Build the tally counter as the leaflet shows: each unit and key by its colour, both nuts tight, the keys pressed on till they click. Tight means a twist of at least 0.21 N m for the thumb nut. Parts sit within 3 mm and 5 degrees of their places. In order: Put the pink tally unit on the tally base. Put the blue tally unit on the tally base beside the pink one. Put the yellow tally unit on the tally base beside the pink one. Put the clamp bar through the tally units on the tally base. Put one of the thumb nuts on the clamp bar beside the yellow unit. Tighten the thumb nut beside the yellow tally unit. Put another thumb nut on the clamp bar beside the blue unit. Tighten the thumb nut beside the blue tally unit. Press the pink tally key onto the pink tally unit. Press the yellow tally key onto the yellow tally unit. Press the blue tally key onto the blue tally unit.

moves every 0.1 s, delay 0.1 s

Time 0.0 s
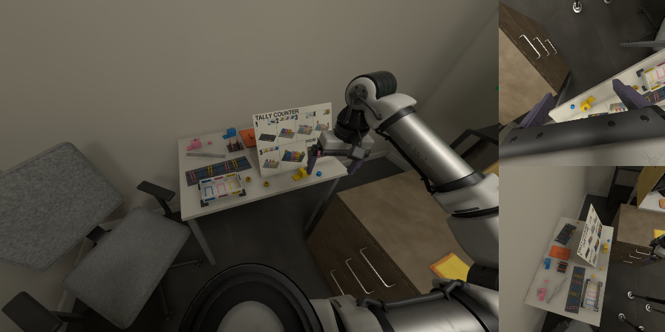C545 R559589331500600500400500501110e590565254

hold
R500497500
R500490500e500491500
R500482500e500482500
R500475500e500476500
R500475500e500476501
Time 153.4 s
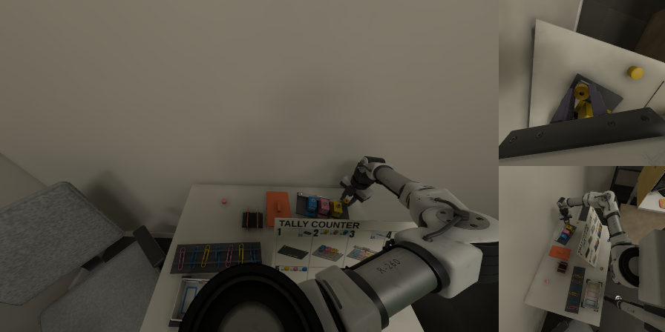C545 R611666358500600500544500410027e586571278

R500500500500516500500
R500500500500516500500
R500500500501516500500
R500500500501516500500
R500500500500516500500
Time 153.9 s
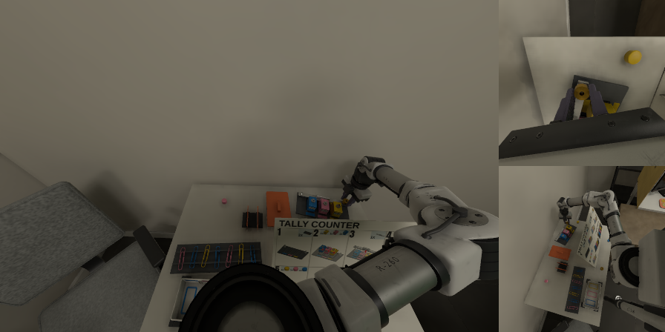C545 R611666358500600500517500401027e586570279

R500500500500516500500
R500500500500516500500
R500500500500516500500
R500500500500516500500
R500500500500516500500
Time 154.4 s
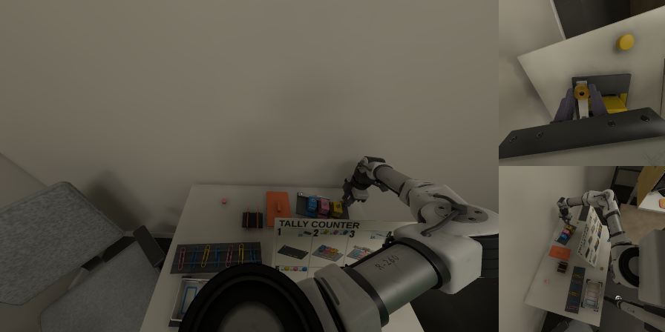C545 R611666358500600500488500401027e586569279

R500500500500516500500
R500500500500516500500
R500500500500513500500
hold
hold
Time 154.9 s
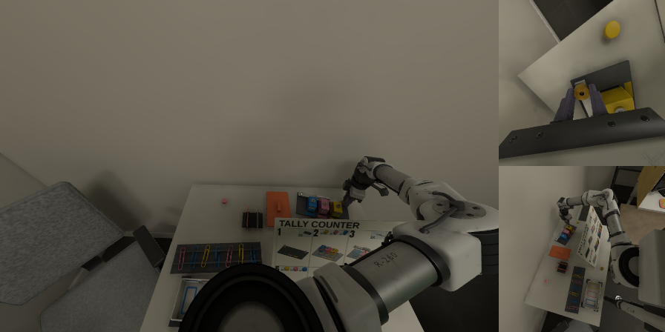C545 R611666358500600500461500408027e585568280

hold
R500500500500508500500
R500500500500523500500
R500500500500535500500
R500500500500539500500
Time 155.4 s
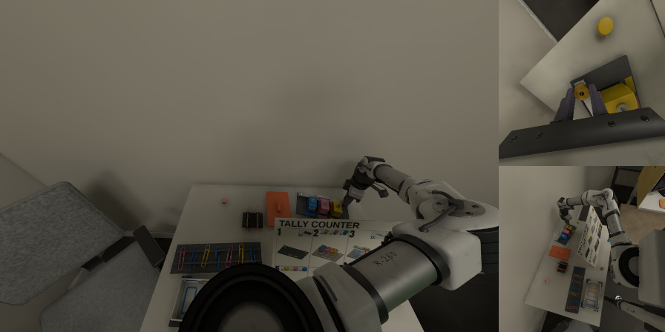C545 R611666358500600500447500415027e585567281

R500500500500538500500
R500500500500538500500
R500500500500539500500
R500500500501537500500
R500500500500523500500
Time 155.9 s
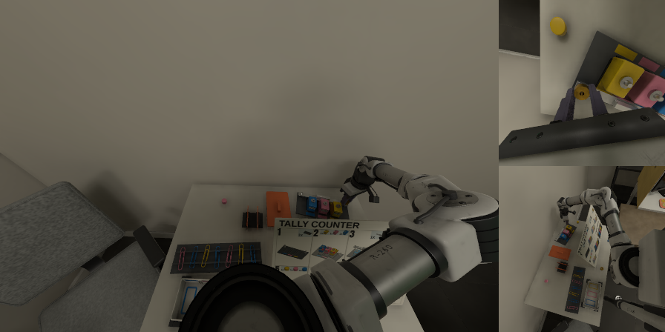C545 R611666358500600500405500469027e584564283

R500500500500509500500
hold
hold
R500500500500500500515
hold
hold
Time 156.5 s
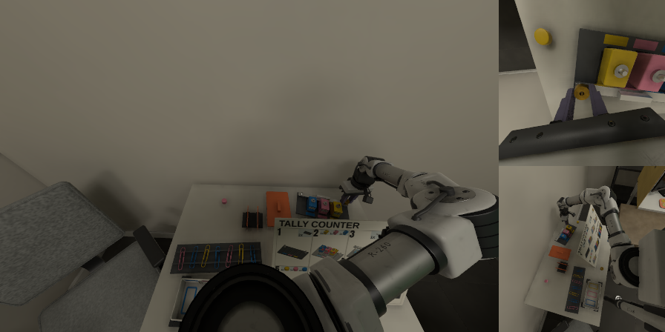C545 R611666358500600500401500490027e583563284

hold
hold
hold
hold
R500500500500487500500
R500500500500463500500
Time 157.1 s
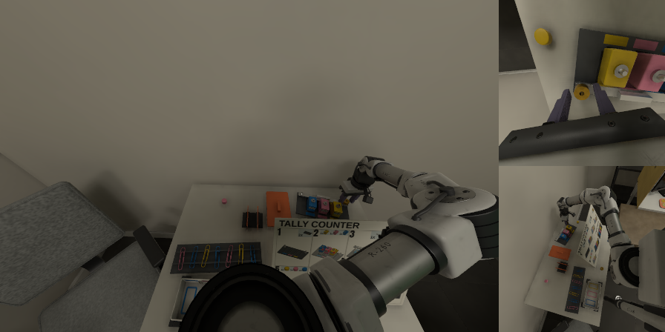C545 R611666358500600500401500488042e583563284

R500500500500445500500
R500500500500438500500
R500500499500437500500
R500500500500437500500
R500500500500437500500
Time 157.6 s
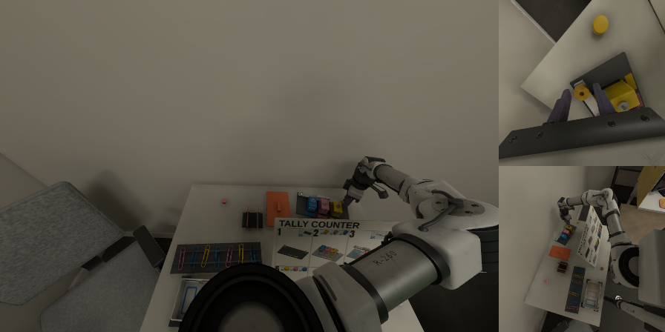C545 R611666357500600500456500410042e585567281

R501500500500438500500
R500500500500438500500
R500500500500437500500
R499501500500437500500
R500500500500438500500
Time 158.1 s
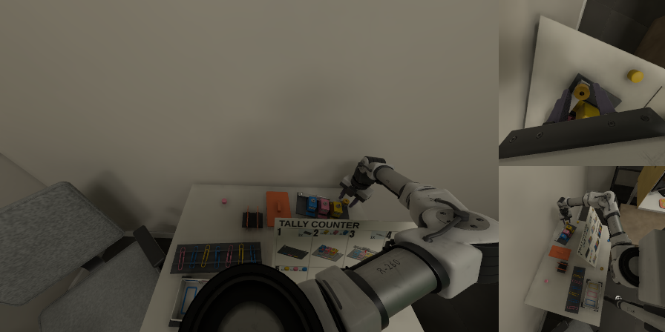C545 R611666357500600500562500422042e586572278

R500500500500438500500
R500500500500437500500
R500500500500451500500
R500500500501475500500
hold
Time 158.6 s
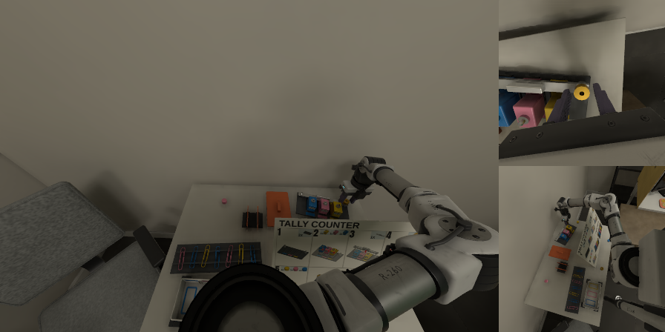C545 R611666358500600500600500508042e587575276

R500500500500499500500
hold
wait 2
R500500500500500500495
hold
hold
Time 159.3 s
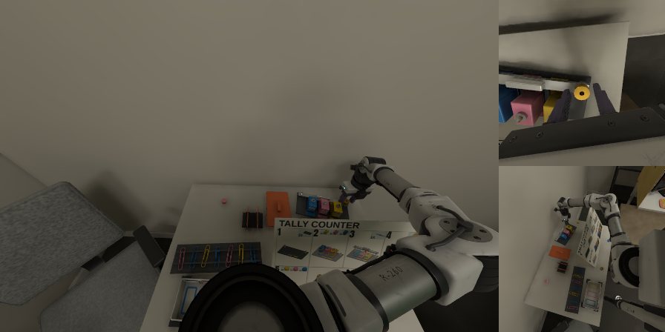C545 R611666358500600500599500511042e587575276

R500500500500500500495
hold
R500500500500500500495
hold
R500500500500500500495
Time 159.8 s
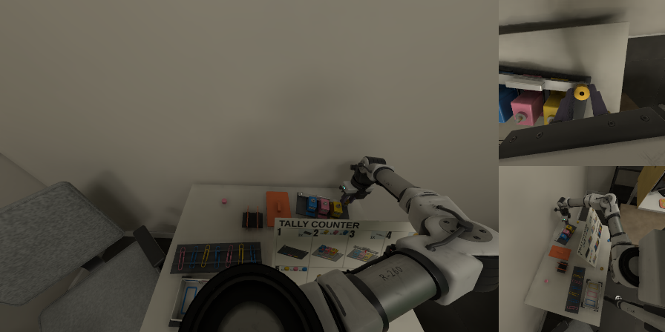C545 R611666358500600500599500511027e587575276

hold
hold
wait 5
R500500500500509500500
R500500500500525500500
R500500500500537500500
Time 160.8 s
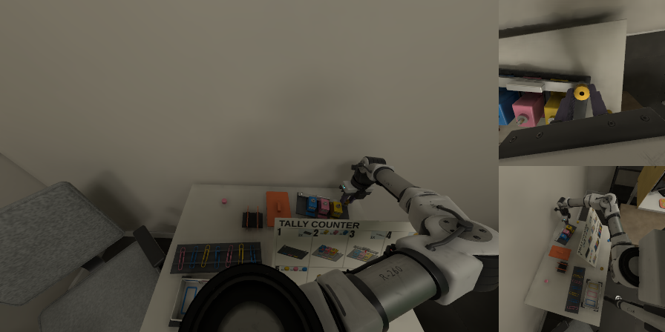C545 R611666358500600500600500502027e587575276

R500500500500541500500
R500500500500542500500
R500500500500542500500
R500500500500542500500
R500500500500541500500
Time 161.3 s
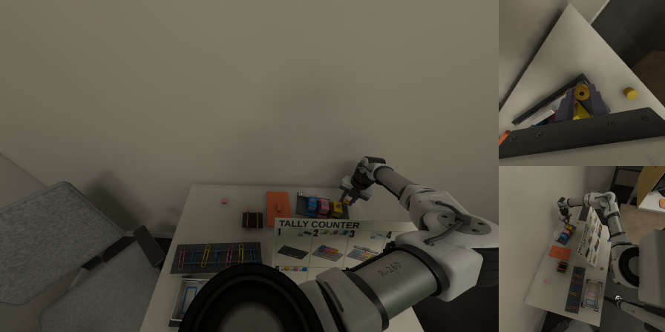C545 R611666358500600500575500434027e587573277

R500500500500541500500
R500500500500542500500
R500500500500542500500
R500500500500542500500
R500500500500541500500
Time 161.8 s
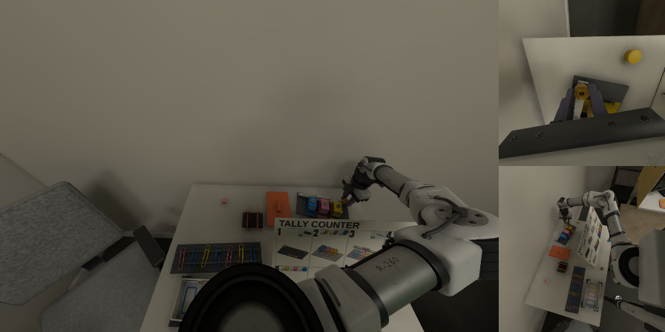C545 R611666358500600500510500401027e586570279

R500500500500541500500
R500500500500542500500
R500500500500485500500
hold
hold
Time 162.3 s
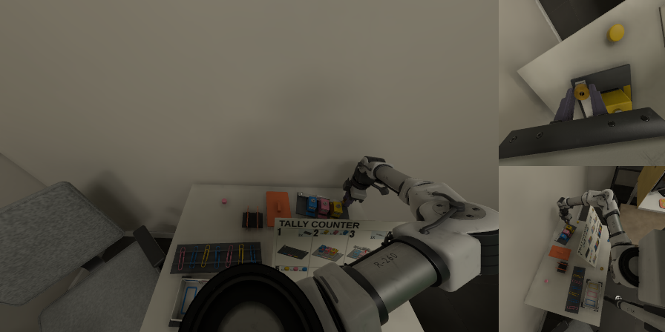C545 R611666358500600500482500402027e585569280

hold
hold
R500500500500500500515
hold
hold
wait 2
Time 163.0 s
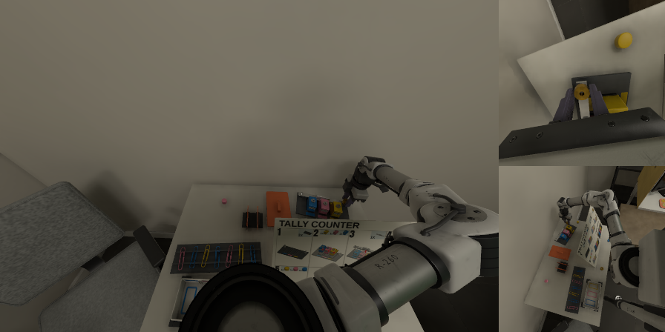C545 R611666358500600500487500401036e586569280

hold
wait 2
R500500500500488500500
R500500500500465500500
R500500500500448500500
R500500500500442500500
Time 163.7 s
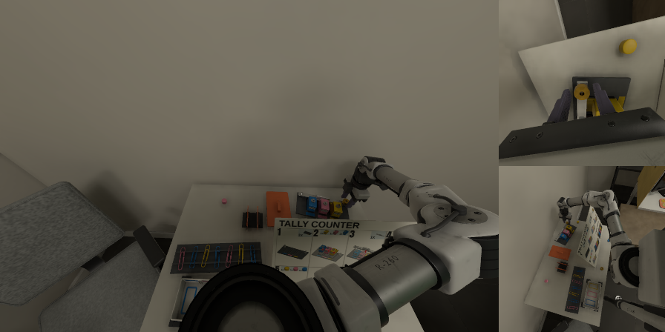C545 R611666358500600500508500400042e586570279

R500500500500442500500
R500500500500454500500
R500500500500476500500
hold
hold
